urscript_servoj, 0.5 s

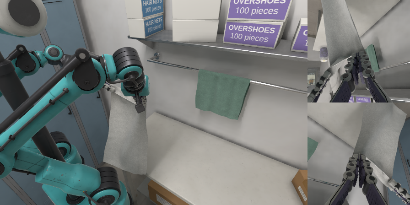R joints 34 -38 58 33 78 -72, 281 -185 499, 46 32 -83, -57 82 0, 1. L joints -13 -44 61 30 52 -43, 297 13 496, 51 -52 -68, 72 70 0, 1. Torso joints 163. Camera -121 -573 868, 64 52 -56, 60 -80 -7
servoj([0.5933, -0.6610, 1.0174, 0.5677, 1.3675, -1.2553]) # right
rq_move(252) # right
servoj([-0.2316, -0.7674, 1.0696, 0.5227, 0.9072, -0.7528]) # left
rq_move(252) # left
set_torso([0.163])

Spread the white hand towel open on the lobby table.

servoj([0.7250, -0.6179, 1.0160, 0.4426, 1.2560, -0.9877]) # right
rq_move(255) # right
servoj([-0.4742, -0.5572, 1.3208, 0.5196, 0.7152, -0.6486]) # left
rq_move(255) # left
